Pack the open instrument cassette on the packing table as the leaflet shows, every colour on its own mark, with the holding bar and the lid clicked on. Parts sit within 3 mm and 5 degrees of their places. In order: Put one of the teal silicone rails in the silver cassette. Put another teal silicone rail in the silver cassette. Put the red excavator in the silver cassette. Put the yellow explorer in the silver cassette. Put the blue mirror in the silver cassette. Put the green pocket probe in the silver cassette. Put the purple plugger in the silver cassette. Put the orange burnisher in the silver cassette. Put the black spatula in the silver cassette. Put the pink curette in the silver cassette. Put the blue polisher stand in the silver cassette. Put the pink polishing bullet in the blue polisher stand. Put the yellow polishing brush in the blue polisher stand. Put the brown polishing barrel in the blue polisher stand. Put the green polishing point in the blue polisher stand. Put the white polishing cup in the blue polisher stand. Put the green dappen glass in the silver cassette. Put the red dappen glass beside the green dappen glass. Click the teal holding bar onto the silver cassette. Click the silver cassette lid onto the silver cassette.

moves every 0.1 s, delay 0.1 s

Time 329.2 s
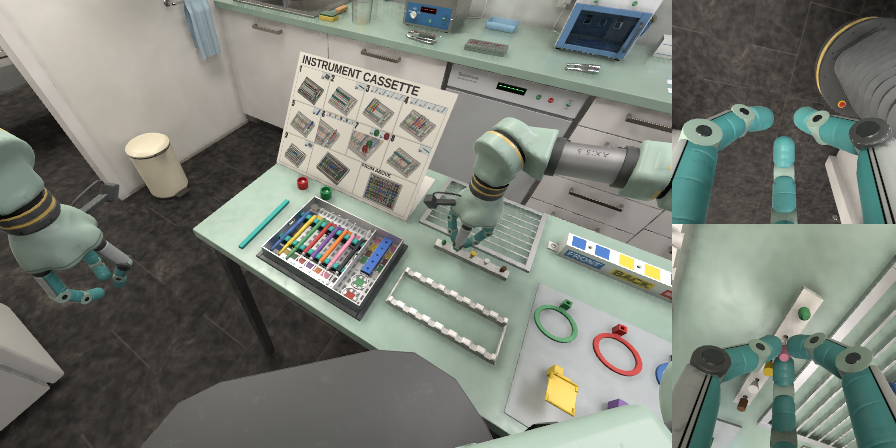C549 R567632351500600500556500583006t500489646i509506646m489506647e620559306 L410607311501600500599499516020t500518646i516491647m485491647e363544258 E489549

R484482501500512500500
R475486502500514500500
R468491503500516500500
R464496503500516500500
R463499503500516500500
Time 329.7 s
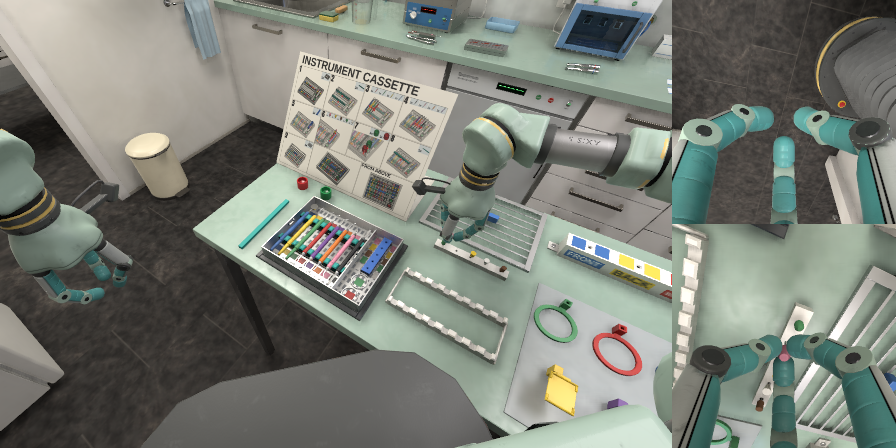C549 R559626352500600501569500573006t500489646i509506646m489506647e616557310 L410607311501600500599499516020t500518646i516491647m485491647e363544258 E489549

R464501502500516500500
R464501503500516500500
R464499505500516500500
R464498506501515500500
R466498506501514500500
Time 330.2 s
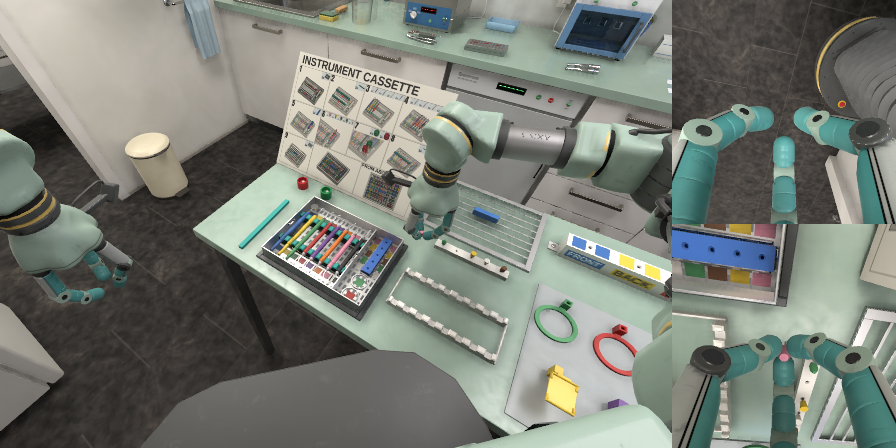C549 R544627354500600500584500554006t500489646i509506646m489506647e605560319 L410607311501600500599499516020t500518646i516491647m485491647e363544258 E489549

R471498504501512500500
R478498502500509500500
R485498501500507501500
R492498499
R497499499
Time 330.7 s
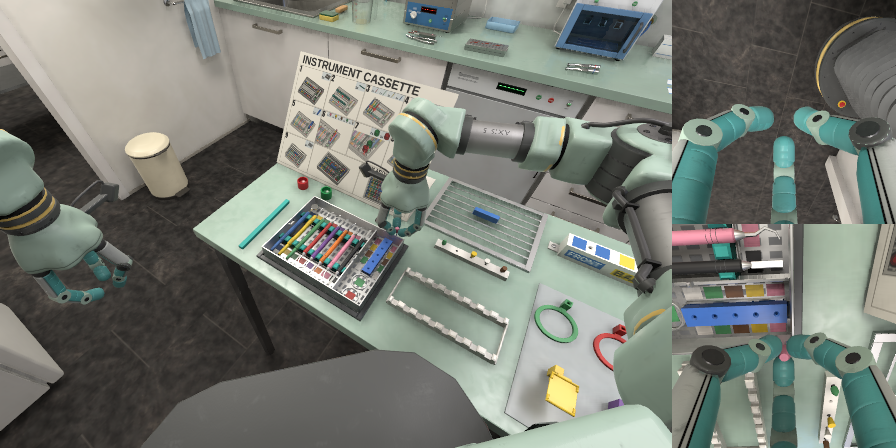C549 R533626356500600501592499540006t500489646i509506646m489506647e596561325 L410607311501600500599499516020t500518646i516491647m485491647e363544258 E489549

hold
R500499499
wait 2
R500500499500498499500
R500501499500495499500
R499502499500491500500
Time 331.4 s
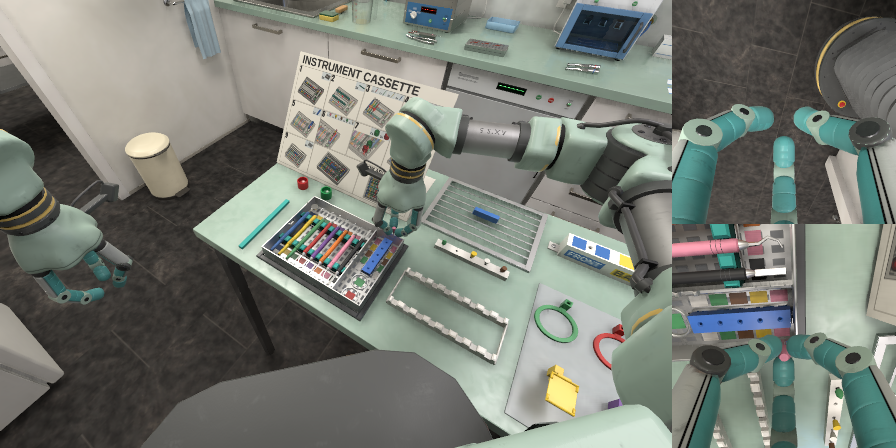C549 R531626356500600501592500538006t500489646i509506646m489506647e595561325 L410607311501600500599499516020t500518646i516491647m485491647e363544258 E489549

R498503499500487500500
R498504499500484500500
R497505499500482500500
R498505500500481500500
R498505500500481500500
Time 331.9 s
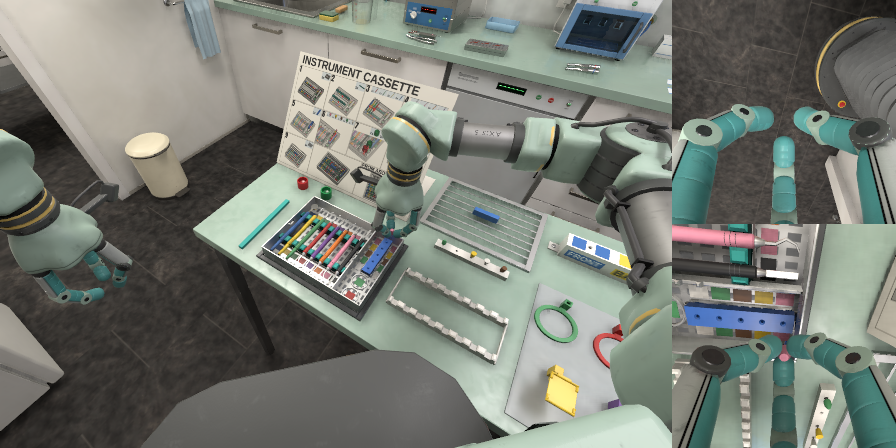C549 R530628356500600501584500555006t500489646i509506646m489506647e594561326 L410607311501600500599499516020t500518646i516491647m485491647e363544258 E489549

R498505500500481500500
R497504499500481500500
R498504499500483500500
R498503499500485500500
R499502499500489500500
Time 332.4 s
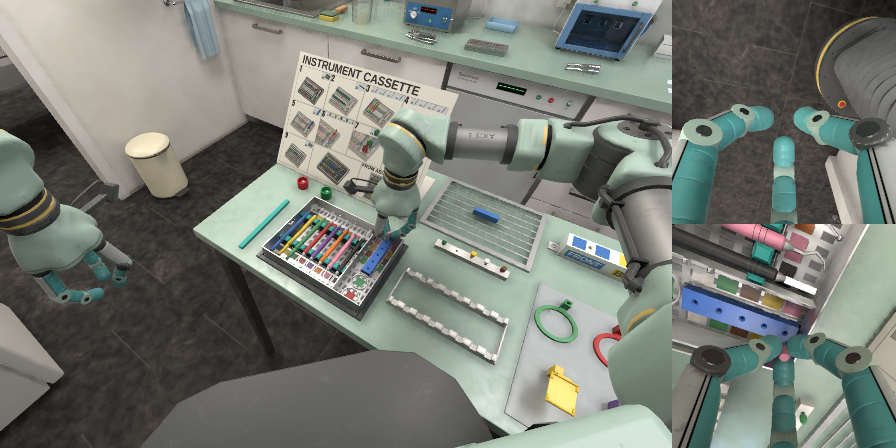C549 R529631356500600500567500574006t500489646i509506646m489506647e592561326 L410607311501600500599499516020t500518646i516491647m485491647e363544258 E489549

R499501499500491500500e497504501
hold
Rm507498497
R500499499
hold
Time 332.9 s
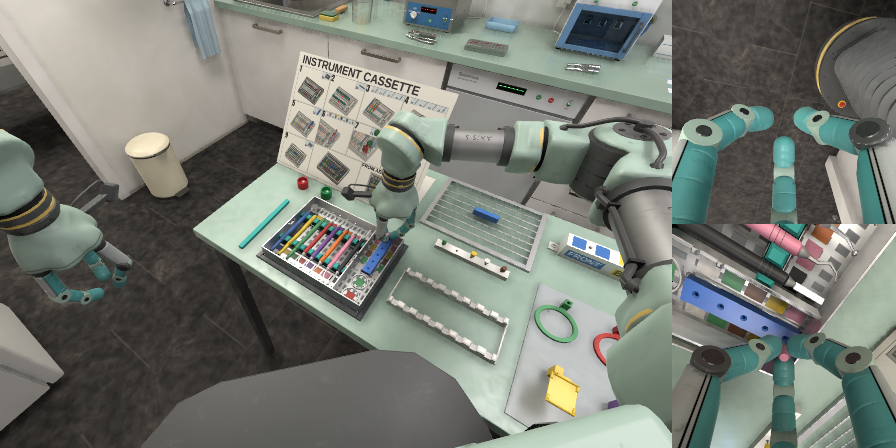C549 R528632356500600500556500583006t500489646i509506646m489506647e592562327 L410607311501600500599499516020t500518646i516491647m485491647e363544258 E489549

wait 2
R501499498
R501500498
R501501498
R501502498
R500502498
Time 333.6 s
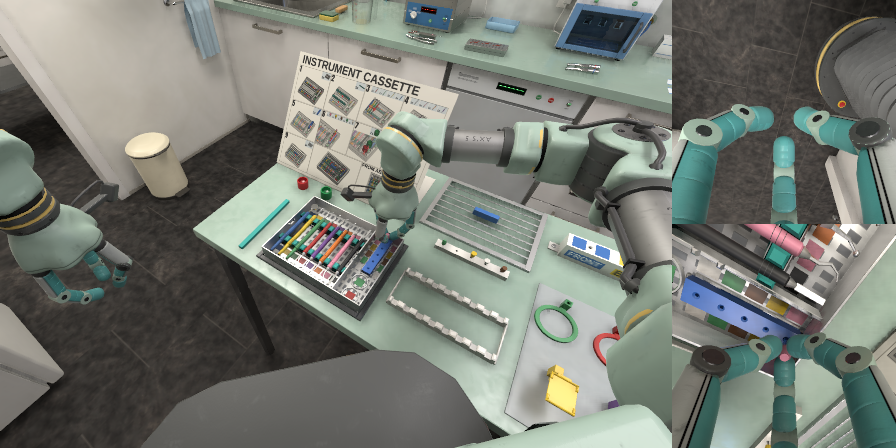C549 R528632356500600500556500583006t500490646i510506646m489507647e592562326 L410607311501600500599499516020t500518646i516491647m485491647e363544258 E489549

R500503499
R500503499
R501504499
R501503499
R501503500
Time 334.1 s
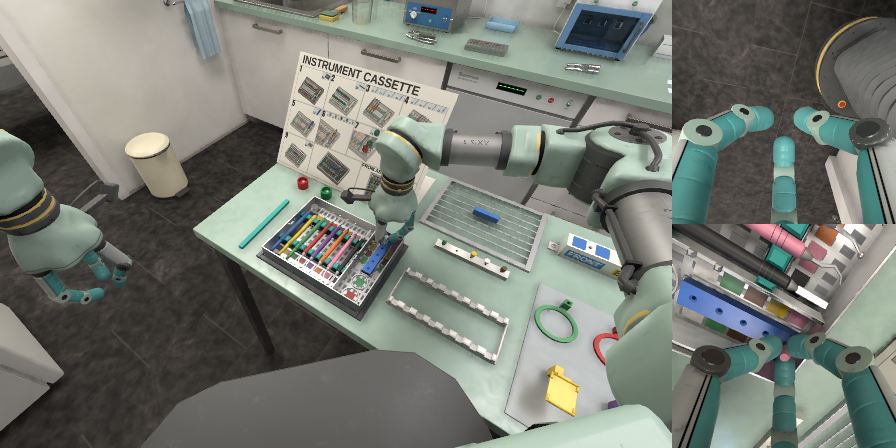C549 R528634356500600500556500583006t500490646i510506646m489507647e591563326 L410607311501600500599499516020t500518646i516491647m485491647e363544258 E489549

R501502500
R500502500
R501498499
hold
hold
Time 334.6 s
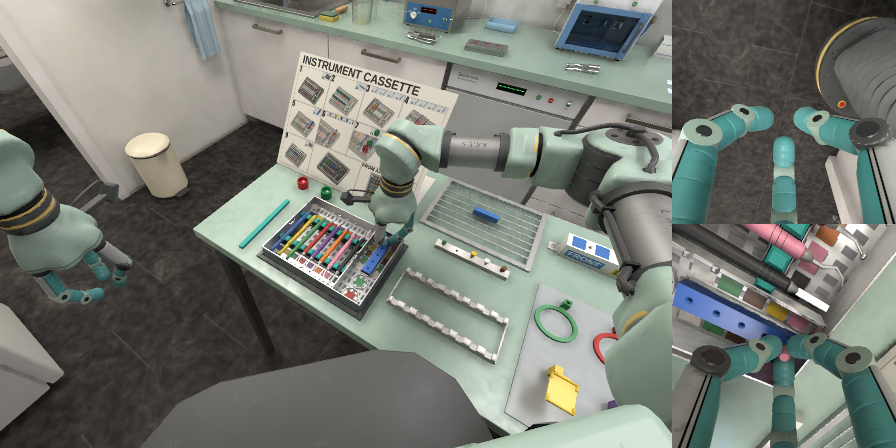C549 R528635356500600500556500583006t500490646i510506646m489506647e591564327 L410607311501600500599499516020t500518646i516491647m485491647e363544258 E489549

hold
hold
hold
Rt500502499i497499499m504498498
Rt500501500i499500500m501500500
Rt500499500i501501500m499501500
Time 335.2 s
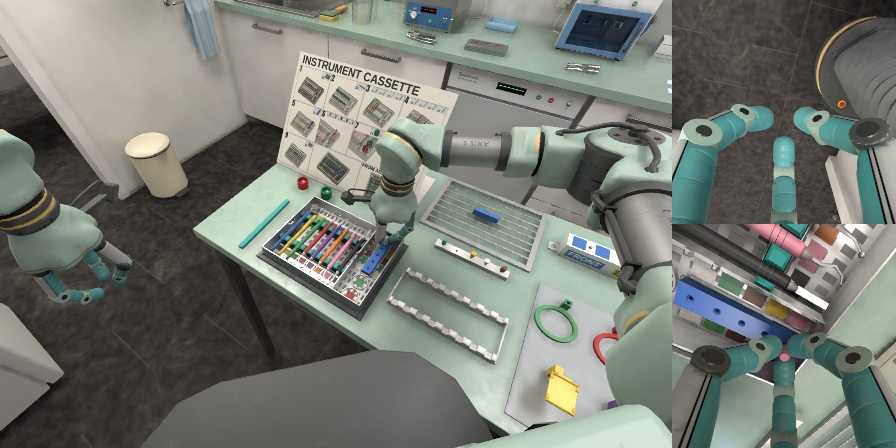C549 R528634356500600500556500583006t500489646i510506647m489506647e591563326 L410607311501600500599499516020t500518646i516491647m485491647e363544258 E489549

Rt500497500i502501500m498501500
Rt500496500i503502500m497502500
hold
Ri502502500
Rm498502500
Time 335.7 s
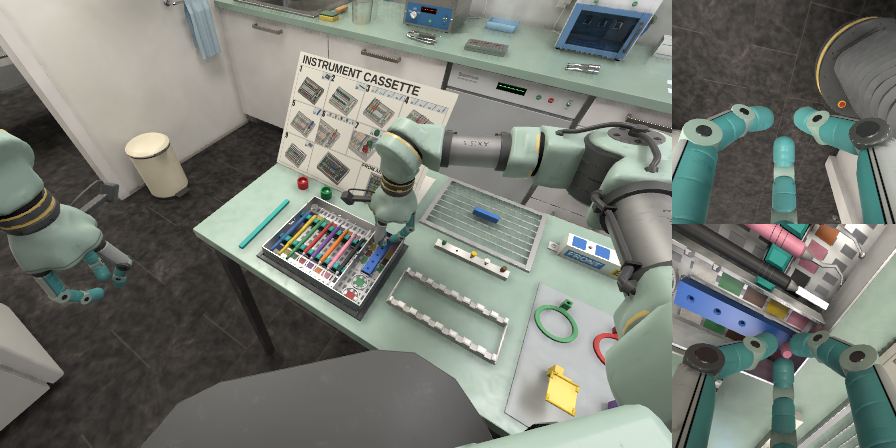C549 R528634356500600500556500583012t500485647i512507646m487507647e591563326 L410607311501600500599499516020t500518646i516491647m485491647e363544258 E489549

R501498500i502502500m498502500
R501497500
R501495500m498502501
R501494500m498503501
R501494500
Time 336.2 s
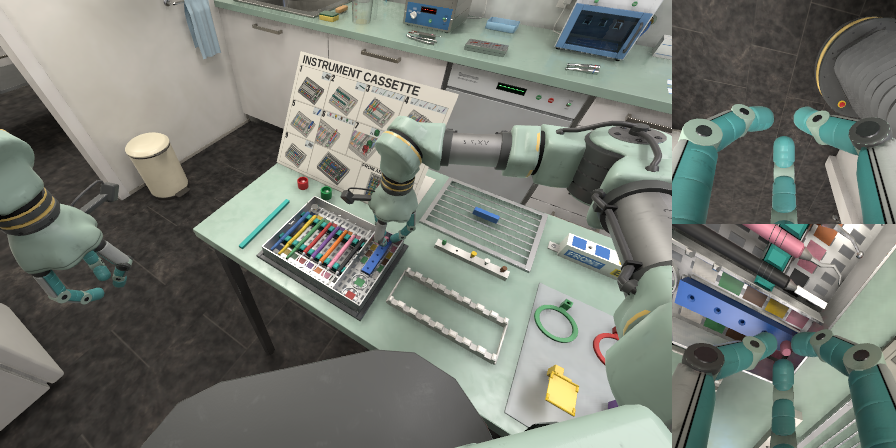C549 R528634356500600500556500583015t500485647i514508646m485508647e591563327 L410607311501600500599499516020t500518646i516491647m485491647e363544258 E489549

hold
R501497499i499499500m500501500
hold
hold
Rm501501500
hold
hold
R501499499
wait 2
R501494498m501501500
R502489497
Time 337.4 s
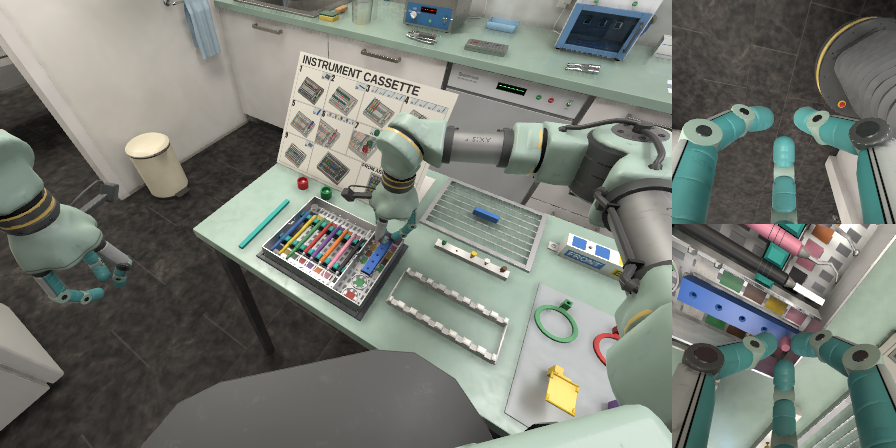C549 R529633356500600500556500583015t500485647i513508646m485509647e592562327 L410607311501600500599499516020t500518646i516491647m485491647e363544258 E489549

R509486495
R519487492t500499500i501500500m500499500
R531492491
R538496490
R543498490
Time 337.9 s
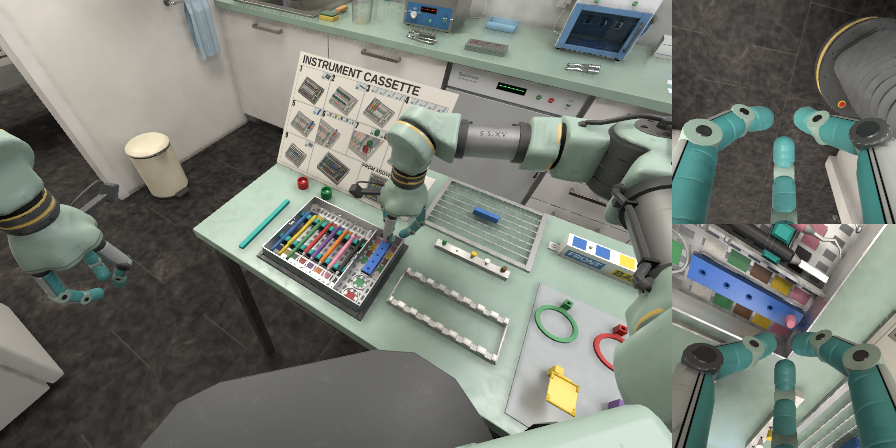C549 R534628354500600500556500583016t500484647i513508646m486509647e597559324 L410607311501600500599499516020t500518646i516491647m485491647e363544258 E489549

R544497490t500499500
R544498491
R542498492i501501501m499500500
R540499491
R540498490t500499500i501501500
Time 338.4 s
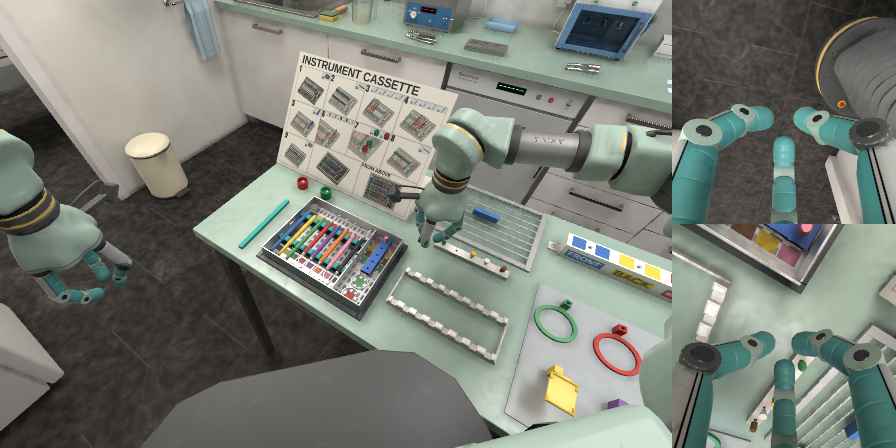C549 R551628351500600500556500583017t500483647i514508646m486509647e611558315 L410606311501600500599499516020t500518646i516491647m485491647e363544258 E489549

R541499490
R541500491
R537505492
R530509492
R521511494
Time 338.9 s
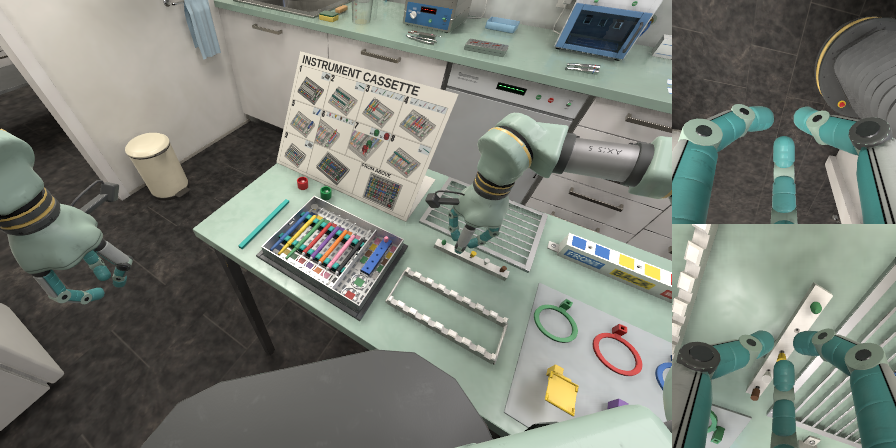C549 R567628348500600500556500583018t500482647i515509646m485509647e622557304 L410606311501600500599499516020t500518646i516491647m485491647e363544258 E489549

R514510496500500500500
R508507497
hold
hold
hold
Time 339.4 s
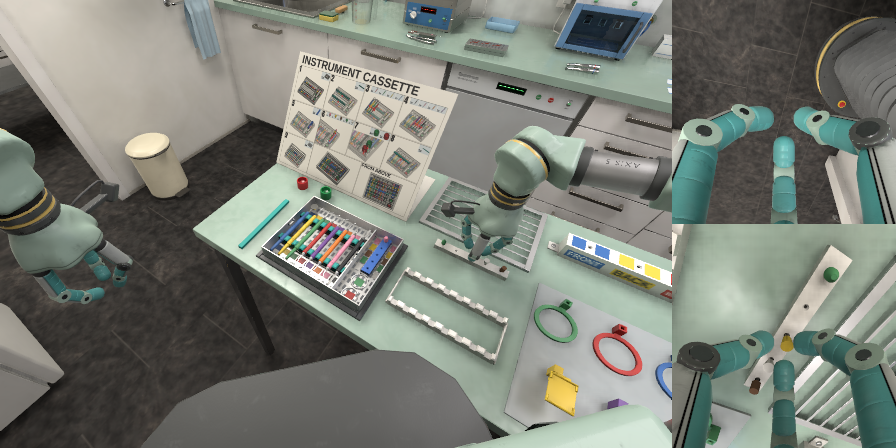C549 R575633346500600500556500583019t500482647i515509646m485509647e625558300 L410607311501600500599499516020t500518646i516491647m485491647e363544258 E489549

hold
hold
R499498500
R498498500
hold
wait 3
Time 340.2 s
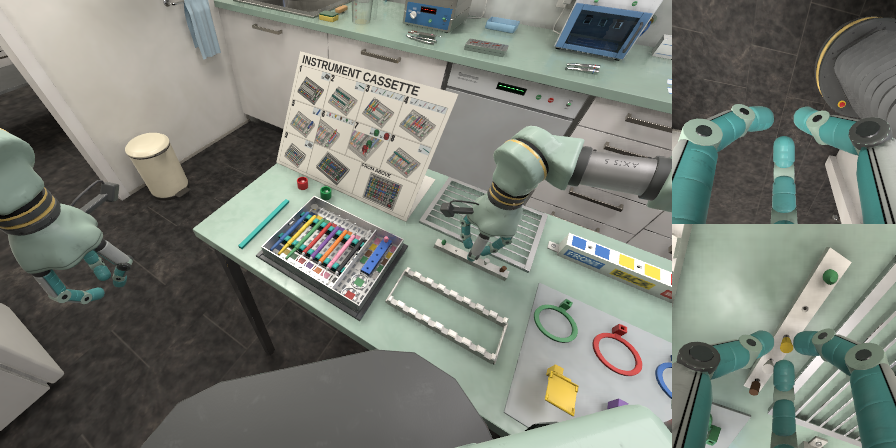C549 R574633346500600500556500583019t500482647i515509646m485509647e625558300 L410606311501600500599499516020t500518646i516491647m485491647e363544258 E489549

R500499499
R501500499
R501501499
R501502500
R501503500
R500504500
R500504499
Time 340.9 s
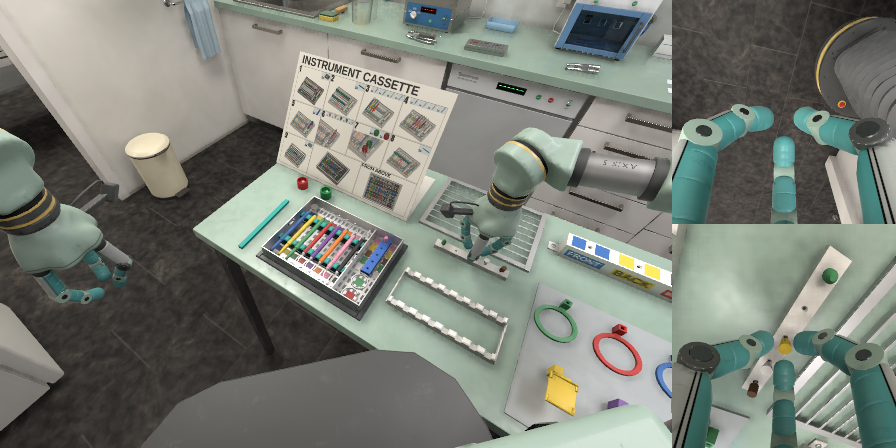C549 R575634347500600500556500583019t500482647i515509646m485509647e625558300 L410606311501600500599499516020t500518646i516491647m485491647e363544258 E489549

R499504499
R500503499
R500502499
R501501500
hold
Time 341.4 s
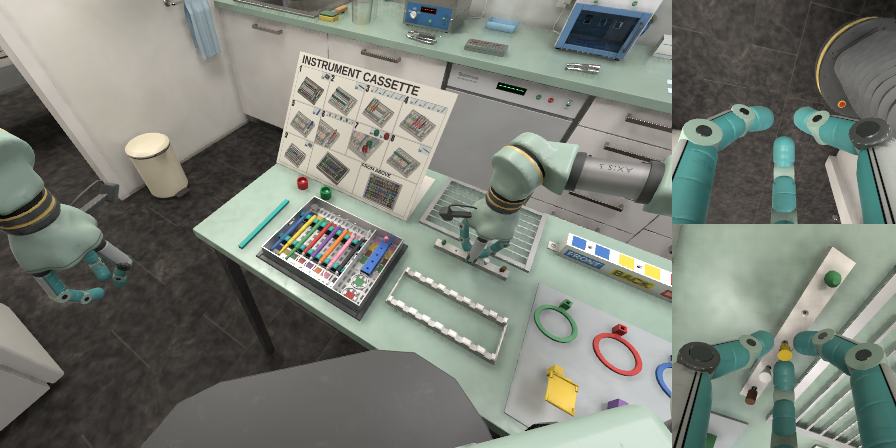C549 R574636347500600500556500583019t500482647i515509646m485509647e625559300 L410606311501600500599499516020t500518646i516491647m485491647e363544258 E489549

hold
R500499499
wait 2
Rt500506499i496498500m505497499
hold
Rt500505500i496497500m505497500
Rt500504500i496497500m504498500
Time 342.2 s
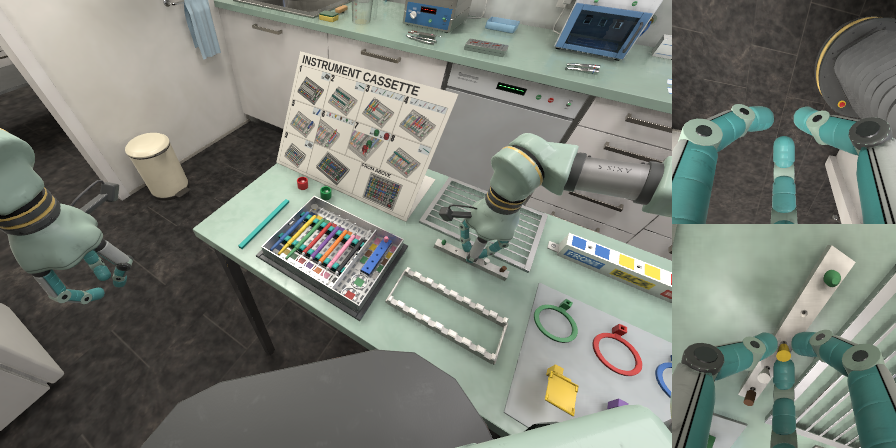C549 R575636347500600500556500583011t500487646i513507647m488507646e625559300 L410606311501600500599499516020t500518646i516491647m485491647e363544258 E489549

Rt500504500i496497500m504498500
Rt500502499i497498498m503498498
Rt500502498i495498497m504497497
hold
Ri496498498m504498498
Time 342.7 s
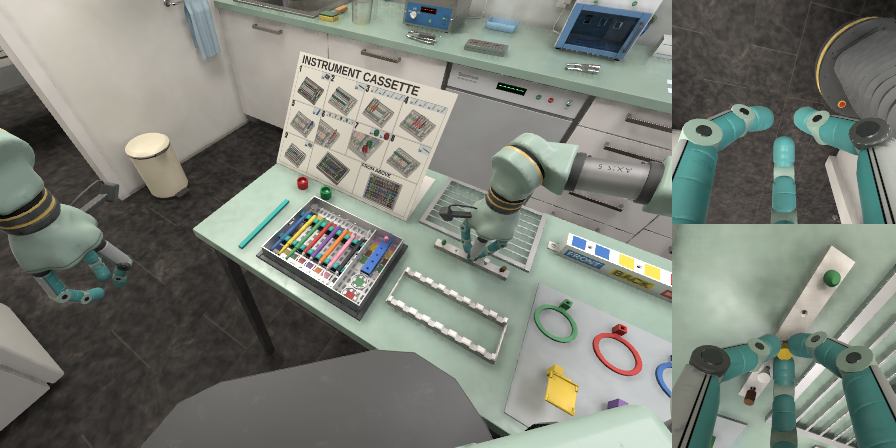C549 R575636347500600500556500583007t500488647i511506647m490505647e625559300 L410606311501600500599499516020t500518646i516491647m485491647e363544258 E489549

Ri497498498
hold
hold
hold
hold
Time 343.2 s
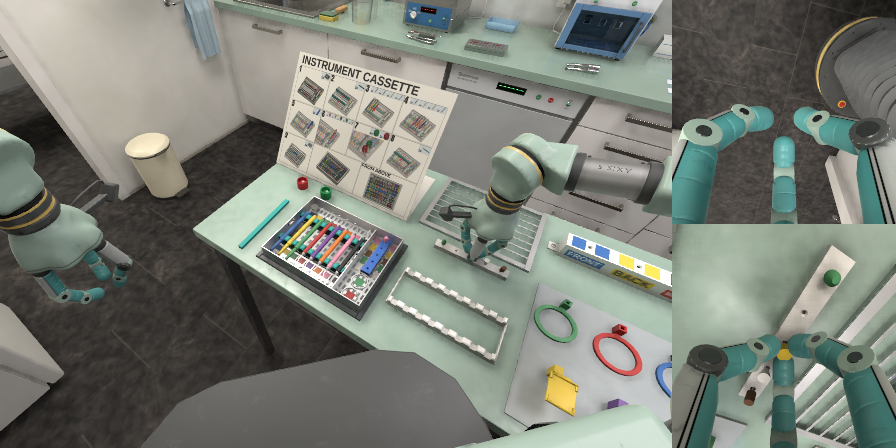C549 R575636347500600500556500583007t500488646i511506646m490505646e625559300 L410606311501600500599499516020t500518646i516491647m485491647e363544258 E489549

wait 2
R500497499
R499495499
R499492499
R499491499
R500491498
R500492498
